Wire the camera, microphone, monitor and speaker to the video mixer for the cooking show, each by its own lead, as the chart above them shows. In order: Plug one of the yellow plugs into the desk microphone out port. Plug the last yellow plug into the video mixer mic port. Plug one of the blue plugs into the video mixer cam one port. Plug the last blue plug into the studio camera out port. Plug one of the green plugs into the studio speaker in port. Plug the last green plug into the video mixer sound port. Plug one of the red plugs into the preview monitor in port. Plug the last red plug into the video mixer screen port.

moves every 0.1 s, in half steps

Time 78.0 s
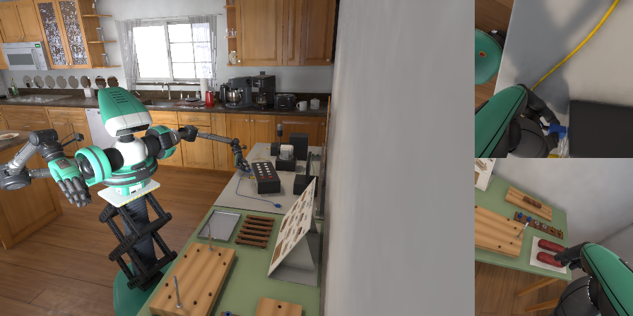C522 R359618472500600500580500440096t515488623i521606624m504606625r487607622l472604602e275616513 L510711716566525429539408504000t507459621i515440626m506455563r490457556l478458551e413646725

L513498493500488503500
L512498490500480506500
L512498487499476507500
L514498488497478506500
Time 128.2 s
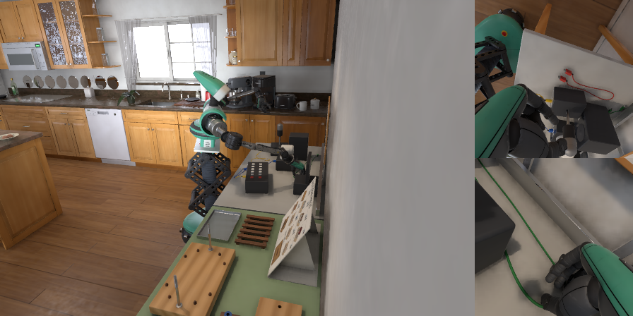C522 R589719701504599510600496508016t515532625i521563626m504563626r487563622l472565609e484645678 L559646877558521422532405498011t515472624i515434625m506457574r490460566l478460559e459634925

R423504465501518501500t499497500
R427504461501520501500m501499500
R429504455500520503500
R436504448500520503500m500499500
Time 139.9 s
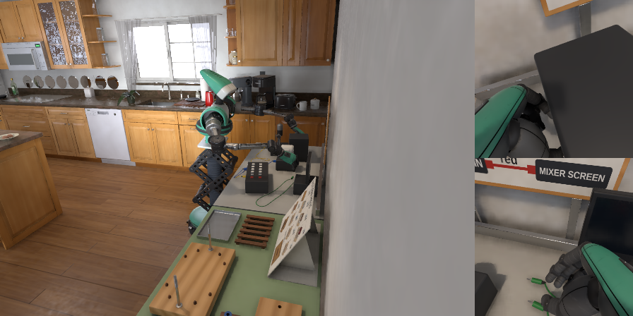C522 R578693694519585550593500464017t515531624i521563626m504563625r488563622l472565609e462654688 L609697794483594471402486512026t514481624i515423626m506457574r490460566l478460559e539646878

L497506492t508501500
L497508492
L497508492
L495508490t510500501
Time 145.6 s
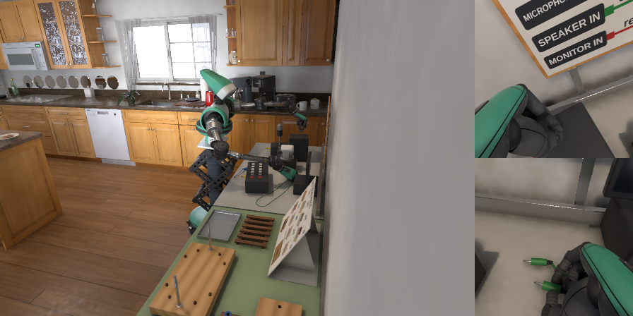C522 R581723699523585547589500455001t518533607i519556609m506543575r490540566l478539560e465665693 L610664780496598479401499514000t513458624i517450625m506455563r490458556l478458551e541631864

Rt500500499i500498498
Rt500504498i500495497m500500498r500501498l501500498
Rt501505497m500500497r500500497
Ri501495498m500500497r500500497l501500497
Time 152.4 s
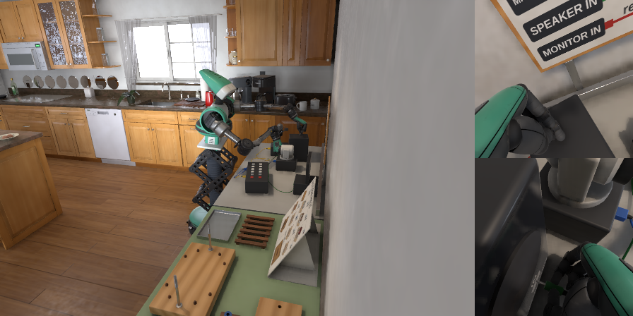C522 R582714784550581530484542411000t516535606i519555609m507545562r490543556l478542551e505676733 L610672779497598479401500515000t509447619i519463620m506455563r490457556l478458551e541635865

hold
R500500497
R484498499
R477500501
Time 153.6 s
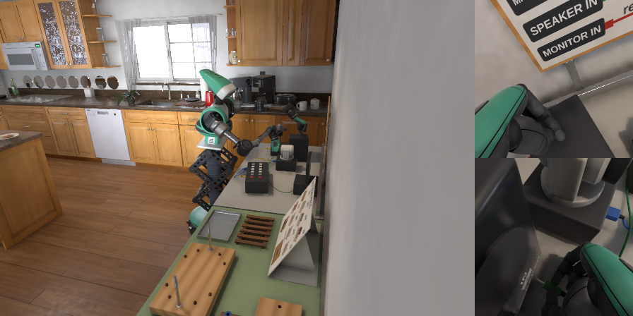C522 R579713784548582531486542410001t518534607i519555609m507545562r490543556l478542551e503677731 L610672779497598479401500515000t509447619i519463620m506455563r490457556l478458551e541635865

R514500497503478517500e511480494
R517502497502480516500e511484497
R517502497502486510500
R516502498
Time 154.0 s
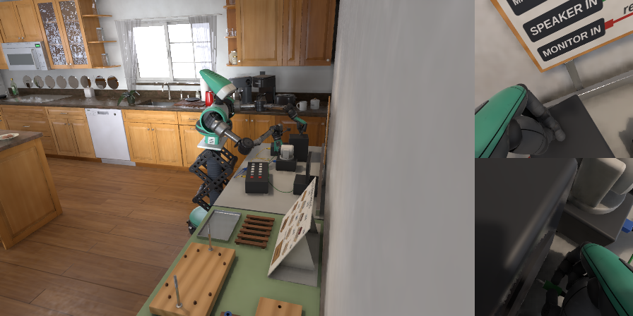C522 R581714784536586537493542410001t518534607i519555609m507545562r490543556l478542551e505674731 L610672779497598479401500515000t509447619i519463620m506455563r490457556l478458551e541635865

R516500498500498503500
R514500497
R511500497500500500500
Rt501510495i502490494
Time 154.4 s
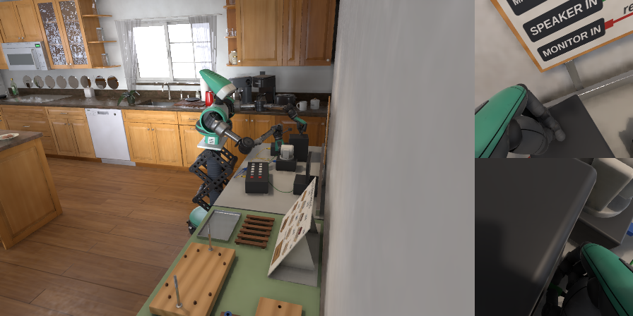C522 R583713783535586537493542410001t518534607i519555609m507545562r490543556l478542551e506673732 L610672779497598479401500515000t509447619i519463620m506455563r490457556l478458551e541635865

R507502498t502511495i503489493
Rt502513494i503488492
Rt502514493i503486491
Rt502516491i503485489
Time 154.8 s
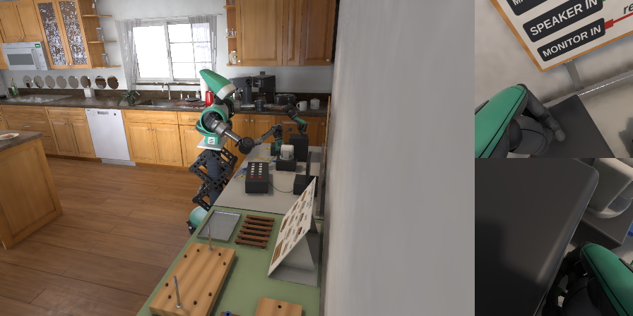C522 R583713783535586537493542410001t518534607i519555609m507545562r490543556l478542551e506673732 L610672779497598479401500515000t509447619i519463620m506455563r490457556l478458551e541635865

hold
R508502500500504503500t503522486i505480484m500500501
R516500498502512507500t503523486i504478483
R523500497500516508500t504523485
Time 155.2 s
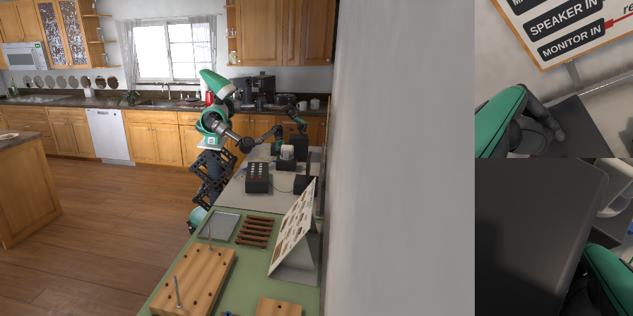C522 R584714783534587536487542410000t517535606i519555609m507545563r490543556l478542551e507673733 L610672779497598479401500515000t509447619i519463620m506455563r490457556l478458551e541635865

R530500495500516508500
R528500494500512506500
R521500495
hold
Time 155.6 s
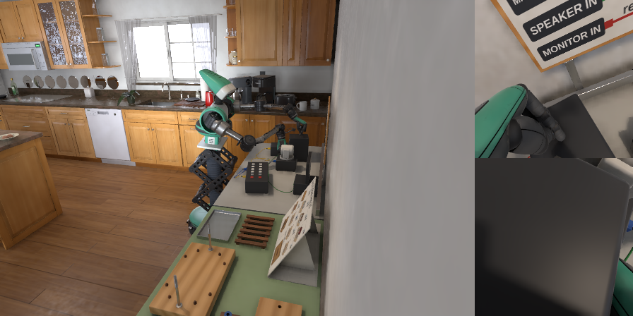C522 R586713783533588534481542411000t515535606i519555609m506545563r490543556l478542551e510672738 L610672779497598479401501515000t509446618i519463620m506455563r490457556l478458551e541635865

hold
hold
R504502496
R494500497
R491502497 L504514501
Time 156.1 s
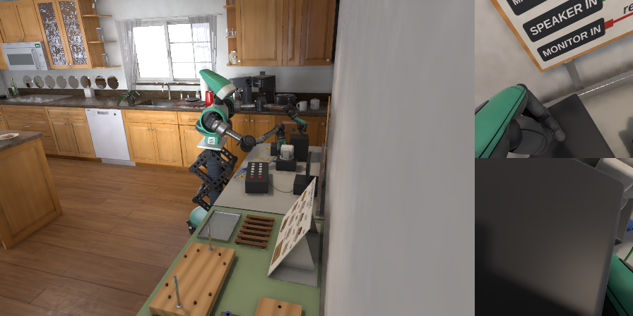C522 R585713783534588534481542411000t517535607i519555609m506545563r490543556l478542551e509672737 L610672779497598479401500515000t509447619i519463620m506455563r490457556l478458551e541635865

R493502499t504523484i505478482
hold
hold
hold
hold
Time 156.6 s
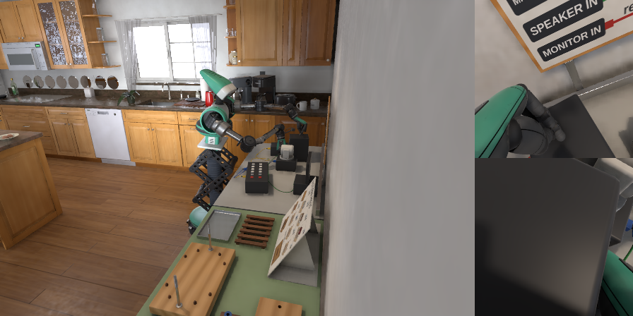C522 R585713783534588534481542411000t518535607i519554609m506545563r490543556l478542551e509672737 L610672779497598479401500515000t509447619i519463620m506455563r490457556l478458551e541635865

hold
Rt502519488i504482487
R499502499t500508496i501492496
Rt500499500i500501500
R496498499t500499500
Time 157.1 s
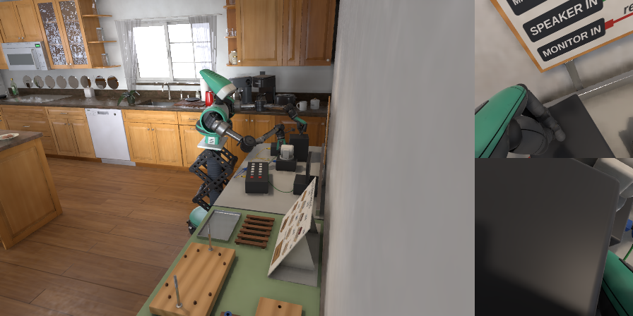C522 R585713783534588534480542411001t517534607i518555610m507545563r490543556l478542551e509672737 L610672779497598479401500515000t509447619i519463620m506455563r490457556l478458551e541635865

R481482493t500498500i500502500
R466458487500498500500t500498500i500502500
R458430483497486500500t500495500i499506499m500500501r500499501l500500501e493482458
R460406484492470500500t500493501i499510499m500499505r500498503l500498504e500466456
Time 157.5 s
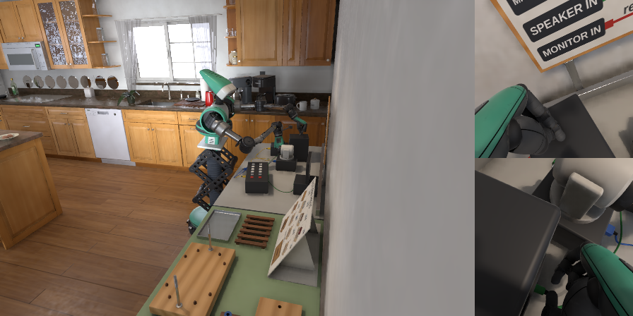C522 R579705781533588535484541410006t517531607i518558609m507545563r490543556l478542551e507672731 L610672779497598479401500515000t509447619i519463620m506455563r490457556l478458551e541635865

R467386483484452499500t500496500i499508499m500498507r500497504l500499503e507440449
R472378474482442499500t500500499i500504499m500499508r500499506l501498505e507416438
R483384442483446498500l501500503e490394414
R489400410486454498500t500500499i500501500m500500503r500500502l500500503e466386399 L501510501
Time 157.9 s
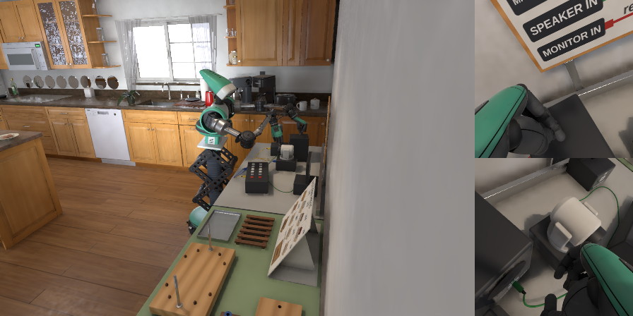C522 R572682775522591534517531406012t517528607i518566608m507544572r490541563l478540556e508656718 L610672779497598478401500515000t509447619i519463620m506455563r490457556l478458551e541634865

R497426384489458495500m500500502r500500502l500500502e436398393 L502488504
R502452370490456496500r500500502e415432401 L500462511
R512480365490452493500r500500502e404470415 L497440538
R519504364488448489500r500500502l501500501e403500433 L489438570t509485493
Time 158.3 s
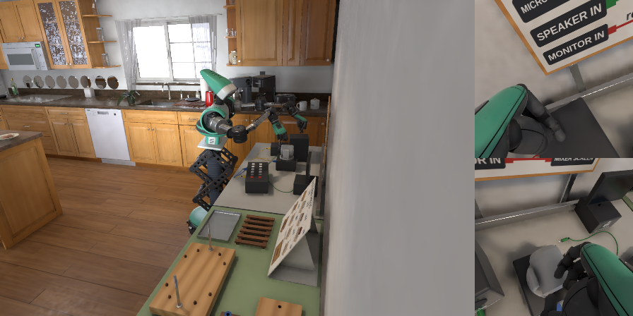C522 R573671749515593533547522415013t517527606i518567608m507544574r490541565l478540558e492641698 L610666782497598479401500514000t509447619i519463620m506455563r490457556l478458551e541632867

R527528366488448486500 L489454594t508494497i501503498m500501502r500501501l501501501
R532546373488448486500l500499501 L487470604t507511503i498485504m500501504r500501504l500501503
R535568382491450486500 L487486606t506523505i496473506m500501506r500502505l501503506e481498592
R535586390494452486500 L489490608t506523505i496472506m500501508r500502508l501502506e474498591
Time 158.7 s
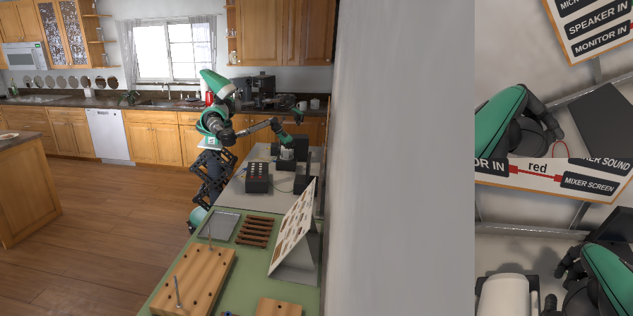C522 R579680723512594531577511437013t517527606i518567608m507544574r490541566l478539560e476644690 L608659802497598479401500514000t508451619i519460619m506456567r490458560l478460555e538630886

R535602404497458486500 L490490606m500501507l500501504e469502589
R536610421497464486500 L489490602m500500502r500501503l500500502e467504579
R529612443497472489500 L488490591m500500502r500500501l500500502
R524602460498480490500 L489490572m500500501
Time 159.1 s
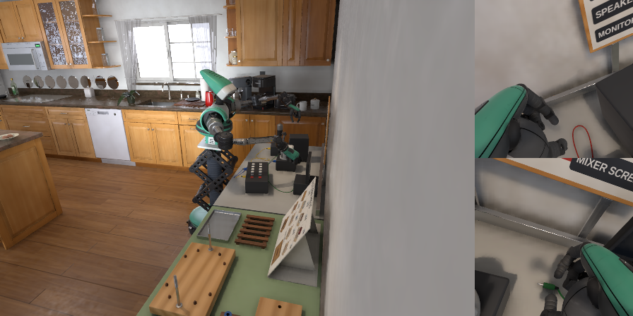C522 R585701706511594532591503459013t517527606i518567608m507544574r490541566l478539560e473649689 L605657823497598479401500514012t515472624i515434626m506456573r490460566l479461559e531631902

R511586480500490494500 L493496543
R503566494
R499540501
hold
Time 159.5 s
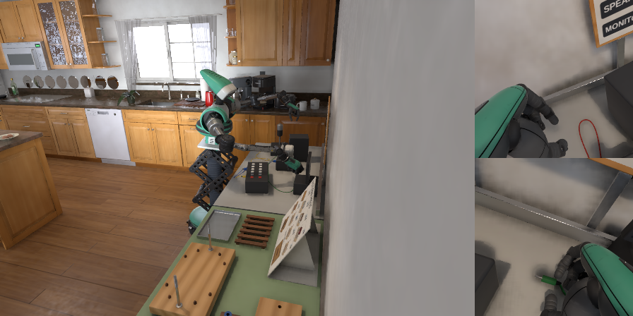C522 R587714703512594532593501464013t517527606i518567608m507544574r490541566l478539560e475654691 L605656828497598479401500514013t515473624i515434626m506457574r490460566l479461560e529631906

hold
hold
hold
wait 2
R497500500
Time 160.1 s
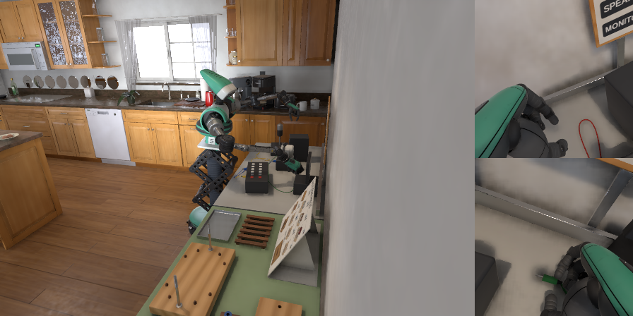C522 R587715704512594532593501463013t517527606i518567608m507544574r490541566l478539560e475654691 L605656828496598479401500514013t515473624i515434626m506457574r490460566l479461560e529631906

hold
hold
R500498500
hold
R507504498501496499500
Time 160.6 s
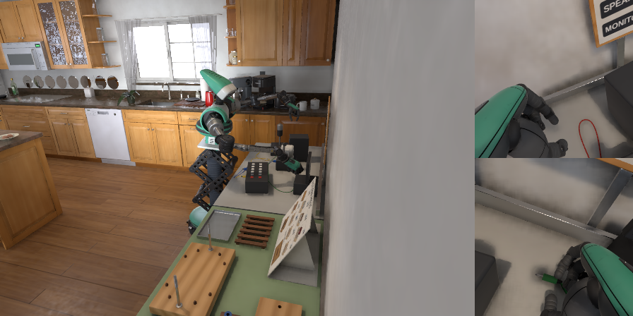C522 R587715704512594532593501463013t517527606i518567608m507544574r490541566l478539560e474654691 L605656828497598479401500514013t515473624i515434626m506457574r490460566l479461560e529631906

R518512495503490497500
R528524491506486497500
R532532489506484497500
R527534492506488497500e536518526
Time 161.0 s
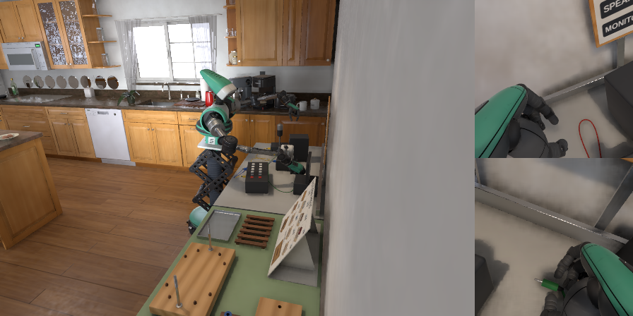C522 R591719702510593536596500472013t517527606i518567608m507544574r490541566l478539560e480658695 L605656828497598479401500514013t515473624i515434626m506457574r490460566l479461560e529631906

R511530497
R501518499
R497510500
hold
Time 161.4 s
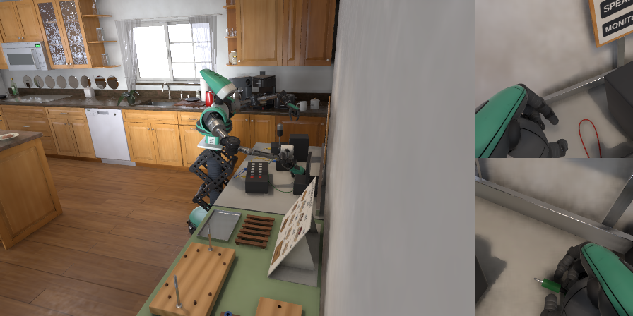C522 R593723702510592538597500474013t517527606i518567608m507544574r490541566l478539560e483659697 L605656828497598479401500514013t515473624i515434626m506457574r490460566l479461560e529631906

R500500500
hold
R500500500500498500500
hold
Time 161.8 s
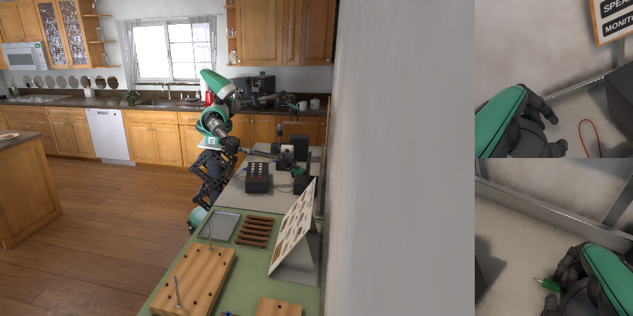C522 R593724702510592538597500475013t517527606i518567608m507544574r490541566l478539560e483659697 L605656828496598479401500514013t515473624i515434626m506457574r490460566l479461560e529631906

R500502500
hold
R500502500
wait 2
Rt500505500i500495500
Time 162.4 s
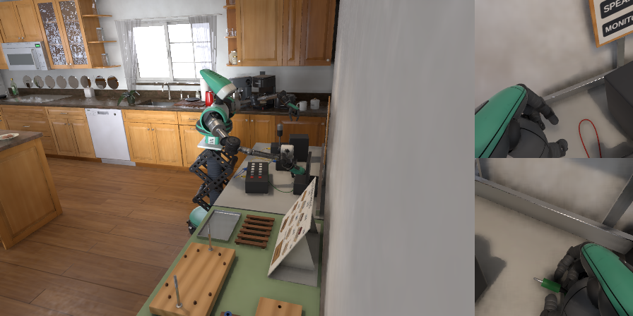C522 R593724702510592538597500475013t517527606i518567608m507544574r490541566l478539560e483660697 L605656828497598479401500514013t515473624i515434626m506457574r490460566l479461560e529631906

hold
R499504501i500495500
Ri501495500
R499502501t500501500i501495500
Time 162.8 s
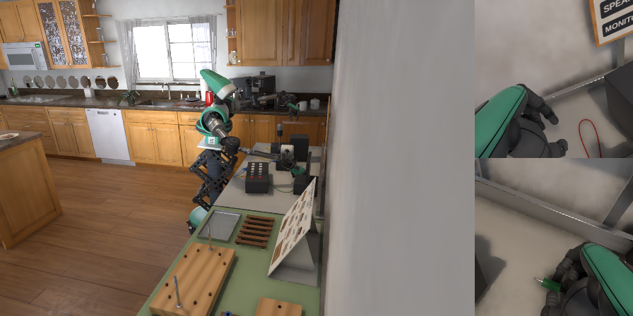C522 R593724702510592538597500475004t518532606i518560608m507544574r490541566l478539560e483660697 L604656828497598479401500514013t515473624i515434626m506457574r490460566l479461560e529631906

R500502500t500502500i501495500
Rt500503500i500495500
Rt500501500i499500500
Rt500501499i500499499m500500499r500500499l501500499
Rt500503498i500497498m500500497r500500497l501500497
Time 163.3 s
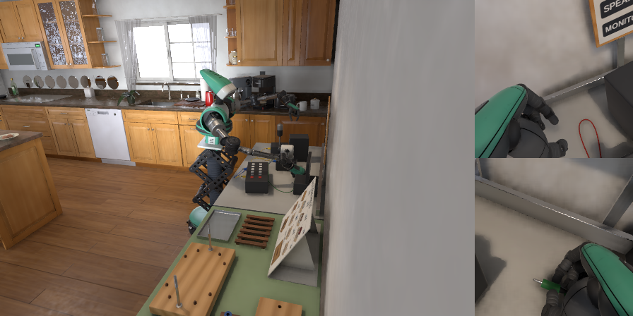C522 R593724702510592538597500475002t518533606i519557607m507544573r490541565l479539559e483660697 L605656828497598479401500514013t515473624i515434626m506457574r490460566l479461560e529631906

hold
R500498500t500506498i501494497m500500497r500500497l501500497
R499490499t501510495i502489494m500500497r500500497
R499482499500502500500t501511494i502489493m500500497r500500497l501501498
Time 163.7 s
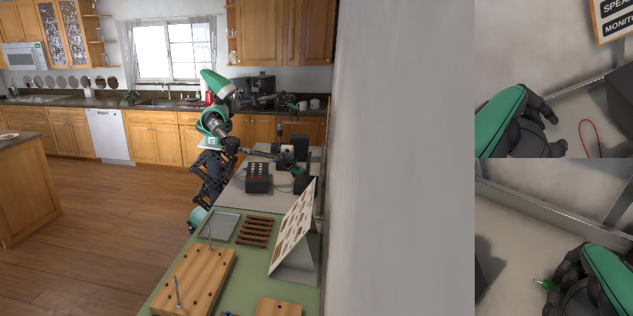C522 R593723702510592538597500475000t518535605i519556607m507544569r490540561l479539556e483659697 L605656828496598479401500514013t515473624i515434626m506457574r490460566l479461560e529631906

R500476500t501506497i501493497m500500497r500500497l500500498
R500474503t501504498i501495497m500500497r500500497l500500498
R500468503m500500497l500500498
R499470501i501495497m500500497r500501498l500501498
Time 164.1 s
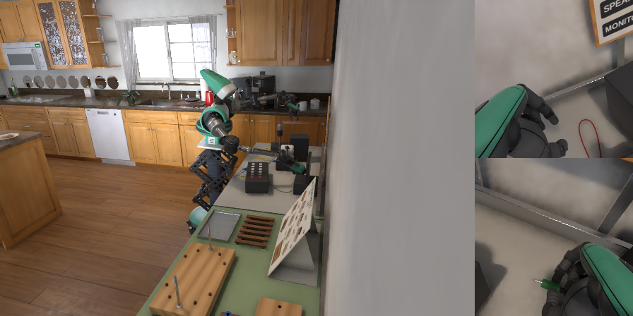C522 R593717702510592537597500474000t518535606i519556607m507544565r490540558l479539553e482657696 L605656828496598479401500514013t515473624i515434626m506457574r490460566l479461560e529631906

Rm500500497
hold
Rm500501499r499501499l500501499
hold
R501488501501500501500
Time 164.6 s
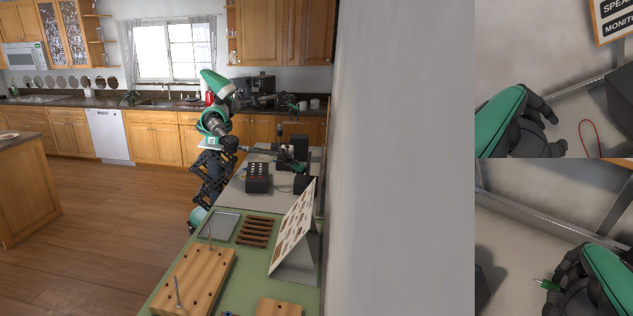C522 R593716702510592538597500474001t518535606i519556607m507545563r490542557l478541551e481657695 L605656828496598479401500514013t515473624i515434626m506457574r490460566l479461560e529631906

R500468503500500503500r500501499l500501500
R497442506500502506500
R490424513502506513500
R485416519502508521500t500505497i501494497
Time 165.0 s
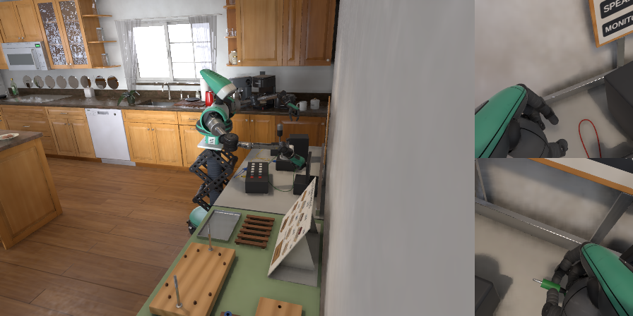C522 R592704704505592538596506471001t518535606i519556607m507545563r490543556l478542551e481653694 L605656828496598479401500514013t515473624i515434626m506457574r490460566l479461560e529631906

R481418526502510527500t500507496i501493496
R481428526502510527500t500508495i501492495
R484442523502510524500t501510494i502490494
R486460517503506517500t501511494i502489493
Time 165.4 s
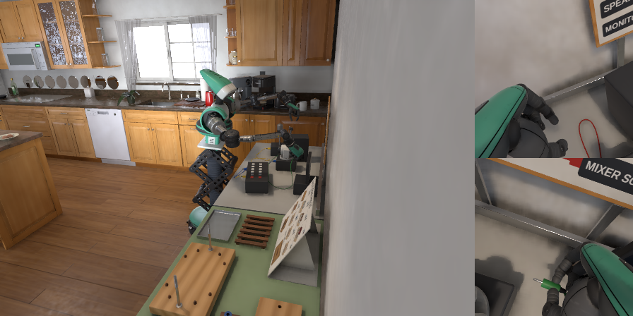C522 R588690709492591540591523465000t518535605i519556607m507545563r490543556l478542551e483647694 L605656828496598479401500514013t515473624i515434626m506457574r490460566l479461560e529631906

Rt501512493i502487492
R499494501500500503500t501511494i501489493
Rt501506497i497494497m500500499r500501499l500500499
Rt502504498i499496498
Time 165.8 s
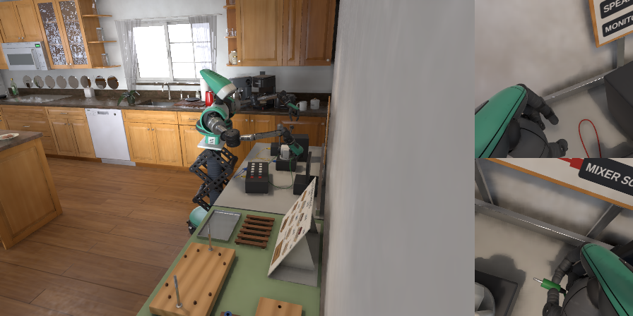C522 R587689709491591540590525465000t518535606i519556607m507545562r490543556l478542551e484646694 L605656828496598479401500514013t515473624i515434626m506457574r490460566l479461560e529631906

hold
Ri501495497
Rt500507497i501493497 B497504497
B493511491
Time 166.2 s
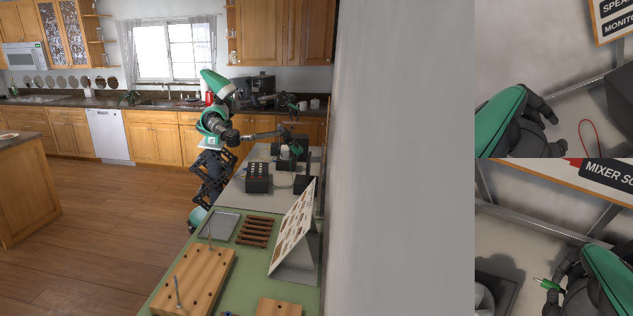C522 R586690709491591540590525464000t518535606i519556608m507545562r490543555l478542550e484646694 L605656828496598479401499515013t515473624i515434626m506457574r490460566l479461560e529631906

B487520485
B482528479
R496494507 B477536474
B474541469
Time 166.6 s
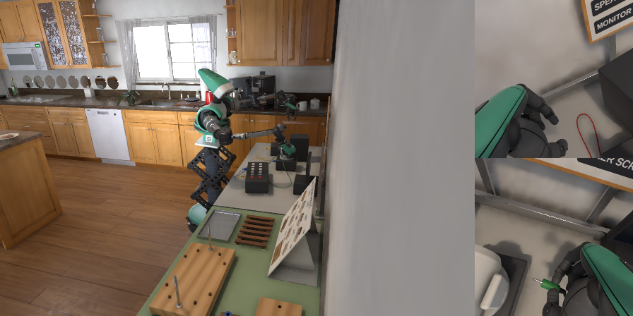C522 R573689714493591541588525459000t517535606i519556608m507545562r490543555l478542550e472646704 L599656831495598480402499521013t515473624i515434626m506457574r490460566l479461560e529631913

B472544467
B471545466
B472545466
B473542468
